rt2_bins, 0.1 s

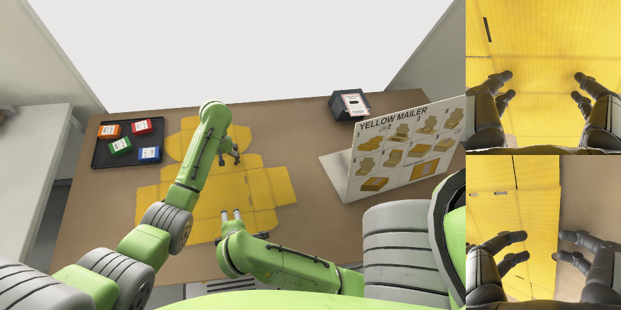R 247 -28 759, 38 1 -92, -92 -3 -38, 44, tips 18 -30 131, 18 30 131, -18 30 131, -18 -30 130. L 498 -14 765, -1 0 -100, -2 100 0, 99, tips 18 58 146, 18 -58 146, -18 -58 147, -18 58 146. Base. Camera 98 -10 1499, 49 -7 -87, -13 -99 0

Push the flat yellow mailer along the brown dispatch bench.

0 128 128 126 127 130 128 165 128 128 128 128 128 128 128 128 128 128 128 128 128 128 126 128 128 128 55 128 128 128 128 128 128 128 128 128 128 128 128 128 128 128
